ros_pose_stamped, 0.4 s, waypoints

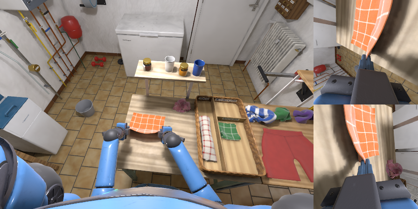R 480 9 105, 58 26 -77, 80 0 60, 2. L 478 239 105, 60 -6 -80, -80 -1 -60, 2. Base. Head 6 54. Camera 103 7 917, 58 6 -81, 10 -99 0
right_pose: {position: {x: 0.4799, y: 0.0095, z: 0.1053}, orientation: {x: 0.636, y: 0.694, z: 0.310, w: 0.135}}
right_gripper: {position: 0.0018}
left_pose: {position: {x: 0.4776, y: 0.2388, z: 0.1046}, orientation: {x: -0.665, y: 0.676, z: -0.246, w: 0.201}}
left_gripper: {position: 0.0018}
base: {forward: 0.0000, left: 0.0000, turn_left: 0.000}
head: {pan: 0.100, tilt: 0.946}

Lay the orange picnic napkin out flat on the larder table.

right_pose: {position: {x: 0.4402, y: 0.0097, z: 0.0675}, orientation: {x: 0.630, y: 0.693, z: 0.319, w: 0.143}}
right_gripper: {position: 0.0029}
left_pose: {position: {x: 0.4383, y: 0.2379, z: 0.0658}, orientation: {x: -0.661, y: 0.673, z: -0.254, w: 0.211}}
left_gripper: {position: 0.0029}
